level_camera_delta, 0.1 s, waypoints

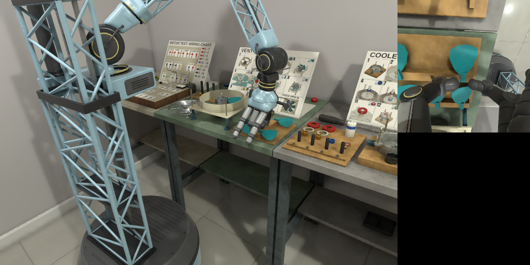R 202 488 965, -12 99 10, -67 -1 -74, 17, tips 0 -21 158, 30 124 157, 0 19 160, -30 123 159. Camera 1322, -4 45 89, 100 8 0

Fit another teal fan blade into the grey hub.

R500503500500499499500t500500500i500499501m500500500r500502498
